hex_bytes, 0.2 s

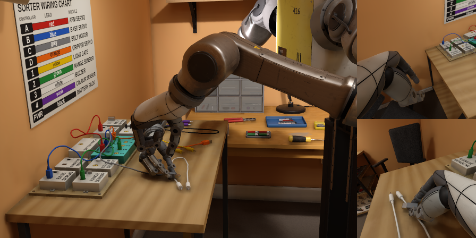R -48 529 1213, 54 71 -45, -64 1 -76, 0, tips 16 36 135, 19 58 136, 6 47 77, -11 43 69. L -48 302 816, 4 94 34, 99 0 -14, 11, tips 15 -32 134, 17 -69 135, 7 -47 80, -11 -43 71. Base. Camera 545, -1 28 96, 100 4 0

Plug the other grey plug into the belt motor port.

8278007D8800800800FFF8008008008008008008008017E18008017DD800800800800800800E6A800800800800800800800800800800800800800800800
